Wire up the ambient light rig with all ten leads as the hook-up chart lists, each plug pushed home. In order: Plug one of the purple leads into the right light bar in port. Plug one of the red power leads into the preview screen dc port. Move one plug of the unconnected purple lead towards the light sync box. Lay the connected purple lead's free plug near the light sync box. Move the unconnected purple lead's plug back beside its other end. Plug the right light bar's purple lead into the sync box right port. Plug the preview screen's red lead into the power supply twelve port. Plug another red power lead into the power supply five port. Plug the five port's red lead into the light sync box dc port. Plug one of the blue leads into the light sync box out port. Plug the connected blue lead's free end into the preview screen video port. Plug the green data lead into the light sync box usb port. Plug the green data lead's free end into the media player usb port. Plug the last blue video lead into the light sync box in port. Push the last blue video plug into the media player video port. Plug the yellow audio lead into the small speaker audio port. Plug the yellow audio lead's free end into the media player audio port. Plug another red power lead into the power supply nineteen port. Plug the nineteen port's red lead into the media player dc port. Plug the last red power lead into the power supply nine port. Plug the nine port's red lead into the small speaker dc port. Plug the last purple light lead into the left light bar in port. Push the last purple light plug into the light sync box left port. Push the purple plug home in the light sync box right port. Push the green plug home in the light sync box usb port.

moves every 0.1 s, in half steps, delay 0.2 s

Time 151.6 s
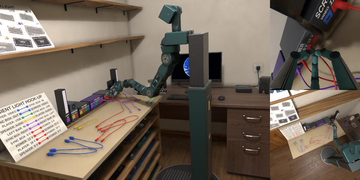C514 R436632756435572526567570474004t500487653i508504649m491505649e527613686

R493502502t500505498
R491498498501500501500
R489496498
R487498499
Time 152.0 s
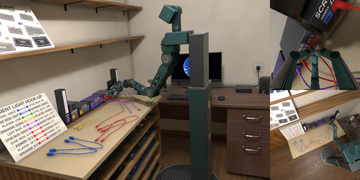C514 R436632756435572526567570474005t500487654i508504649m492505649e527613686

R485498502
R483498501
R482498502
R482500502
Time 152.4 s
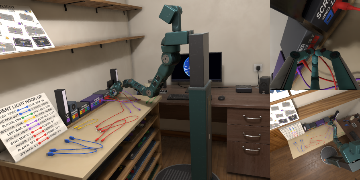C514 R435632756435572526567570474004t500488653i508504649m492505649e526613686

R479500505
R476500505
R494506500500500500500
R496506502
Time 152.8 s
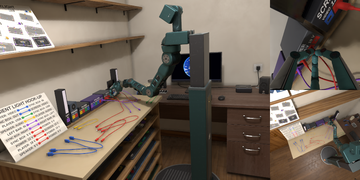C514 R435632756435572526567570474004t500488653i508505649m492505649e526612687

Rt500502500
Rt500502499
Rt500504498
R493502502500500500500t500504498
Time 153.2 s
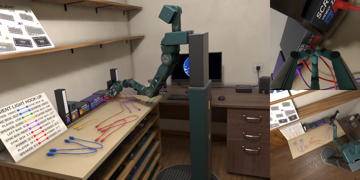C514 R435632756436572526567569474003t500489653i508504649m492505649e526612686

Rt500493500i507504504m493504504
Rt500489500i511506504m490506505
Rt500488500i512507505m489507505
Rt500496500i509505503
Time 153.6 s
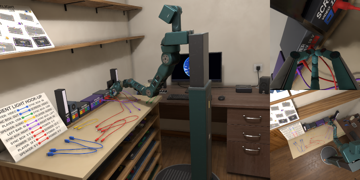C514 R435632756436572526567569474006t500487652i509505650m491505649e526612687

R503498500t500501500i501501500m499501500
R511488497i498499499m502499499
R516478482501496501500
R516470438509484502500
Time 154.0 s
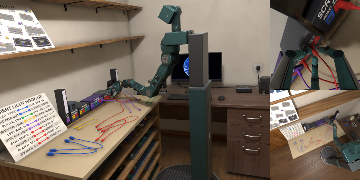C514 R434632756436572526567569474025t500481652i518511653m482511653e526612687

R513468392513472504500
R503478364511464502500
R494490359510460501500
R489498359510458498500
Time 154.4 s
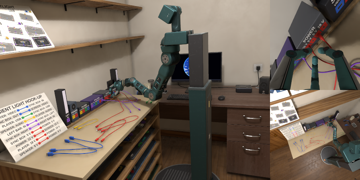C514 R437626740431569521568572488021t500482652i517510653m484509652e531618680

R487500360508458497500
R489500362506456497500
R489500362506454497500
R489502362506452497500
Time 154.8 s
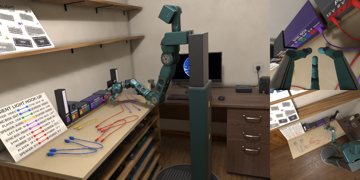C514 R435625709428569505569571514021t500482652i517510653m484509652e535623670

R490508363504452496500
R487508363504450496500
R484508361503448494500
R483508362501446493500
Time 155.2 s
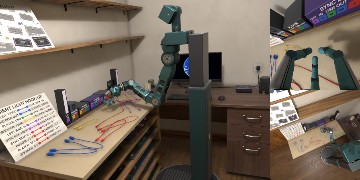C514 R433626679432571484562568540021t500482652i517510653m484509652e535625664

R480510365502446491500
R478514365500444489500
R478518368498444485500
R478526382495448479500
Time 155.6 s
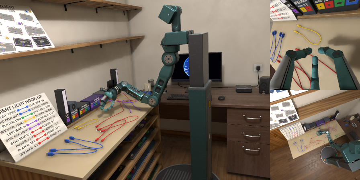C514 R430628649447576462545563563021t500482652i517510653m484509652e527622661

R482528402493456475500
R491518442495474482500
hold
hold
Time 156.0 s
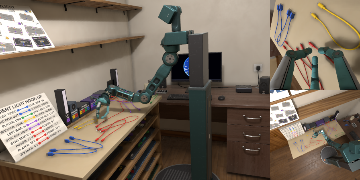C514 R427634625476580445530560574021t500482652i517510653m484509652e511614657

R501498501499500501500
hold
hold
R491518481500498500500
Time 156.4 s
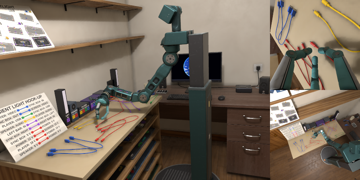C514 R427634624478580444530560574021t500482652i517510653m484509652e509612657

R483534462500494500500
R484542464500494500500
R489542479500496500500
R497530492
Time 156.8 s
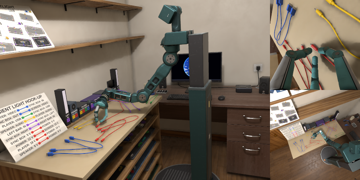C514 R425639619479580443528560575021t500482652i517510653m484509652e507611655

R499514499
R503512500
hold
hold
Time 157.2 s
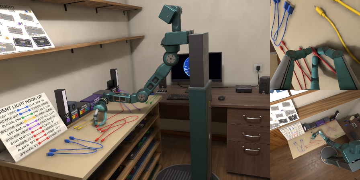C514 R424643617479579443526561575019t500482652i515509652m485509652e505610654

Ri492496500m508496500
Ri486492492m515491491
Ri488493493m513492492
Ri494497496m507497495
R500502500i495498498m506498497
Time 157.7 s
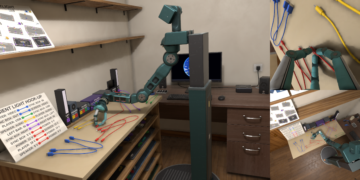C514 R424644617480580443527561575010t500482652i509505650m491505650e506610654

Ri496498498m506498497
Ri496498498m506498497
hold
hold
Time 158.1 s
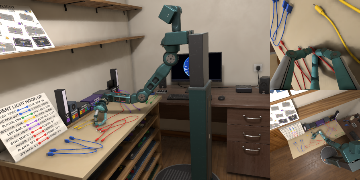C514 R424644617480580443527560575009t500482652i509505649m491505649e506610654

R500494500
R500482500
R499456499
R500438500i493496496m507496496
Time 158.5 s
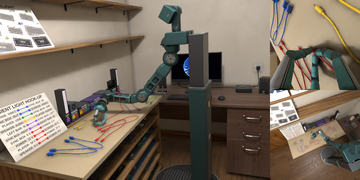C514 R424643617480580443527560575010t500482652i509505649m491505649e506610654

R500454500i492495495m509495495
Ri490494495m510494494
R500498500500498500500
hold
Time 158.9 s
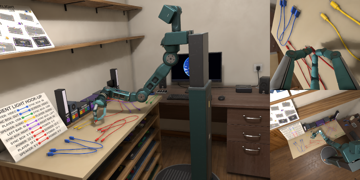C514 R424634617480580443527560575009t500482652i509505649m492505649e505610654

hold
R500500500
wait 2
R501500501
hold
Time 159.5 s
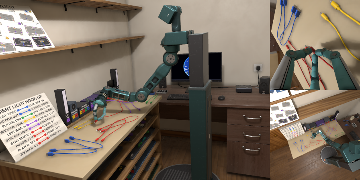C514 R424634617480580443526560575008t500482652i509505650m492505649e504609654

hold
hold
Rt500508500i485491489m515492489
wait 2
Rt500505500i486492490m514492490
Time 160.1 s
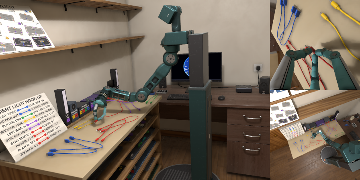C514 R424634617480580443526560575007t500483652i508505650m492505649e505610654

Rt500507499
Rt500508498
Rt500509497
hold
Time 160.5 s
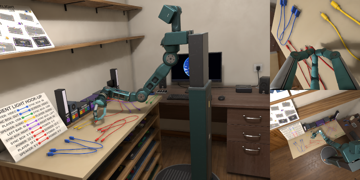C514 R424634617480580443526560575003t500489654i508505649m492504649e505610654

hold
hold
hold
hold
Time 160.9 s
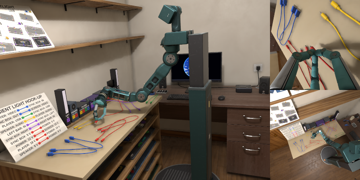C514 R424634617480580443526560575001t500492653i508504649m492504649e505610654

R503480538494522503500
R507462578489542509500
R514456594486548512500
R514458597485550511500
R514466597486550509500
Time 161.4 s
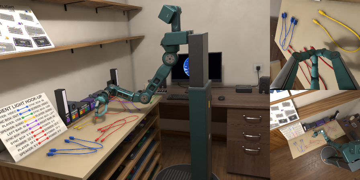C514 R424629628466576445538565566001t500492653i508504649m492504649e511614657

R515472596490550507500
R518478596492550506500
R522482597493552505500
R525486599496552504500
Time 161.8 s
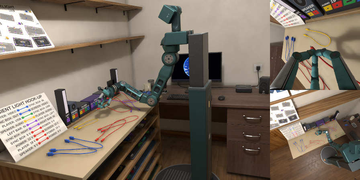C514 R427621649442568456554573542001t500492653i508504649m492504649e525621660

R528490599499552501500
R527496601500552500500
R524502601501552499500
R520508603503552497500
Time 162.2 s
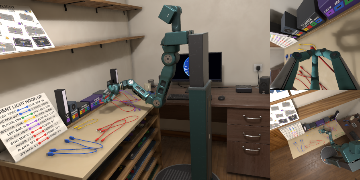C514 R432618672427566479564575516001t500492653i508505649m492504649e535626660

R516514604503552497500
R507522607503552497500
R497530606503548497500
R479536600503538500500
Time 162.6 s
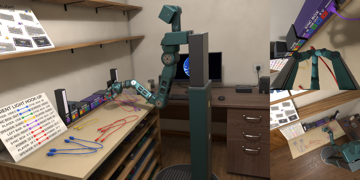C514 R436620695426567508566575491001t500492653i508505649m492504649e540627659

R460540588503528500500
R446540562
R442534534501504499500
R461520513
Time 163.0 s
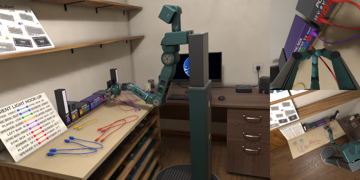C514 R431628716431567527562575476001t500492653i508505649m492504649e536625662

hold
hold
hold
hold
